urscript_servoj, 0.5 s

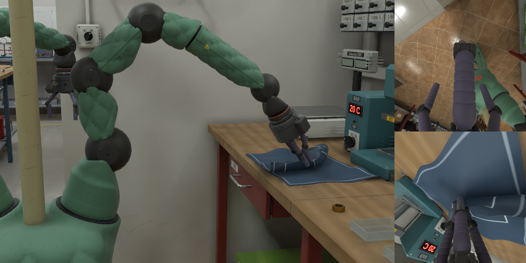R joints 91 -31 45 90 7 24 80, 31 -722 916, 3 -53 -85, -4 85 -53, 7. L joints -33 27 11 82 -18 73 40, 493 -49 974, 0 0 -100, 0 -100 0, 102. Torso joints 61. Camera -1183 -184 1269, 96 -18 -21, -18 -98 1
servoj([1.5939, -0.5372, 0.7922, 1.5660, 0.1196, 0.4130, 1.4030]) # right
rq_move(237) # right
servoj([-0.5764, 0.4732, 0.1879, 1.4237, -0.3062, 1.2674, 0.7004]) # left
rq_move(0) # left
set_torso([0.061])

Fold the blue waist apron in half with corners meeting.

servoj([1.5427, -0.5390, 0.6805, 1.5026, 0.0064, 0.5872, 1.5421]) # right
rq_move(96) # right
